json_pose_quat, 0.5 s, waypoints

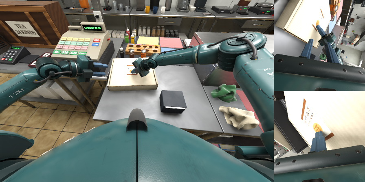R 614 29 68, 44 56 -70, -43 -56 -71, 0. L 484 173 188, 59 -63 -50, 27 -43 86, 36. Base. Head 0 52. Camera 103 0 495, 62 0 -79, 0 -100 0
{"right": {"position": [0.614, 0.029, 0.068], "rotation": [0.365, -0.873, 0.297, -0.126], "gripper": 0.000}, "left": {"position": [0.484, 0.173, 0.188], "rotation": [0.455, 0.821, 0.277, 0.204], "gripper": 0.036}, "base": [0.000, 0.000, 0.000], "head": [0.001, 0.908]}

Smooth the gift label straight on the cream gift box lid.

{"right": {"position": [0.625, 0.027, 0.078], "rotation": [0.360, -0.876, 0.298, -0.123]}, "left": {"position": [0.485, 0.173, 0.188]}, "head": [-0.002, 0.906]}
